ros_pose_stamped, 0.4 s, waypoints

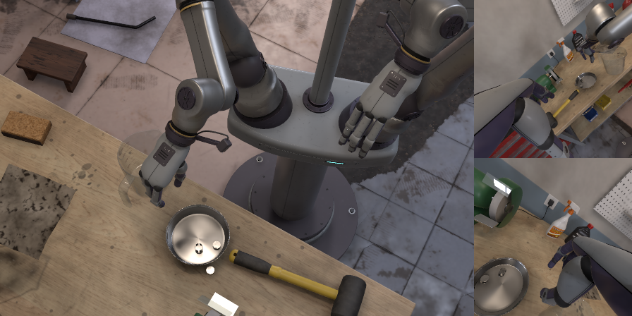R 445 -295 182, 4 -1 -100, 87 -50 4, 20, tips 17 21 137, 25 80 139, 6 37 99, -11 31 88. L 287 82 365, 0 0 -100, -89 45 0, 106, tips 17 12 136, 28 -115 137, 6 -116 138, -18 -116 134. Camera 937 -63 1419, -44 -7 -90, -21 98 2
right_pose: {position: {x: 0.4450, y: -0.2947, z: 0.1817}, orientation: {x: 0.865, y: 0.500, z: 0.015, w: 0.016}}
right_gripper: {position: 0.0205}
right_thumb: {thumb_x: 0.0167, thumb_y: 0.0212, thumb_z: 0.1371}
right_index: {index_x: 0.0250, index_y: 0.0796, index_z: 0.1387}
right_middle: {middle_x: 0.0055, middle_y: 0.0366, middle_z: 0.0989}
right_ring: {ring_x: -0.0109, ring_y: 0.0307, ring_z: 0.0881}
left_pose: {position: {x: 0.2867, y: 0.0816, z: 0.3649}, orientation: {x: 0.526, y: -0.850, z: 0.002, w: 0.000}}
left_gripper: {position: 0.1056}
left_thumb: {thumb_x: 0.0166, thumb_y: 0.0121, thumb_z: 0.1357}
left_index: {index_x: 0.0284, index_y: -0.1149, index_z: 0.1373}
left_middle: {middle_x: 0.0055, middle_y: -0.1156, middle_z: 0.1378}
left_ring: {ring_x: -0.0176, ring_y: -0.1160, ring_z: 0.1338}

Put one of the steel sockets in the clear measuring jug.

right_pose: {position: {x: 0.4893, y: -0.2391, z: 0.1117}, orientation: {x: 0.871, y: 0.489, z: 0.024, w: 0.020}}
right_gripper: {position: 0.0053}
right_thumb: {thumb_x: 0.0166, thumb_y: 0.0268, thumb_z: 0.1371}
right_index: {index_x: 0.0247, index_y: 0.0753, index_z: 0.1386}
right_middle: {middle_x: 0.0055, middle_y: 0.0356, middle_z: 0.0987}
right_ring: {ring_x: -0.0109, ring_y: 0.0307, ring_z: 0.0891}
left_pose: {position: {x: 0.2867, y: 0.0816, z: 0.3649}, orientation: {x: 0.526, y: -0.850, z: 0.000, w: 0.000}}
